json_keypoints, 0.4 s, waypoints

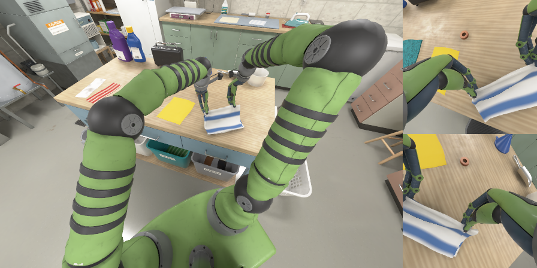R 488 -467 95, -39 11 -91, 91 -12 -40, 0, tips 15 32 146, 27 41 144, 7 45 144. L 510 -301 95, -40 -1 -92, -91 12 40, 0, tips 15 -32 147, 25 -42 144, 5 -43 144. Camera 39 -36 608, 54 -27 -80, -45 -89 0
{"right": {"points": [535.2, -480.4, 205.0, 479.1, -465.7, 99.5, 497.3, -468.2, 91.4], "thumb": [14.6, 31.9, 146.0], "index": [26.5, 40.8, 143.6], "middle": [6.8, 45.3, 144.3]}, "left": {"points": [557.9, -299.3, 205.1, 500.8, -299.8, 99.1, 519.0, -302.2, 91.2], "thumb": [15.2, -32.2, 146.6], "index": [25.1, -42.3, 143.6], "middle": [5.2, -43.0, 143.6]}}

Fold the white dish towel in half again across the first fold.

{"right": {"points": [606.1, -492.6, 151.1, 534.2, -474.9, 56.1, 551.3, -477.3, 45.0], "thumb": [16.4, 59.8, 142.0], "index": [18.2, 26.5, 135.5], "middle": [5.6, 34.6, 138.8]}, "left": {"points": [624.3, -287.0, 154.6, 557.0, -305.9, 56.5, 574.4, -308.3, 47.1], "thumb": [16.7, -59.6, 142.8], "index": [18.6, -28.0, 135.7], "middle": [5.4, -34.4, 139.1]}}
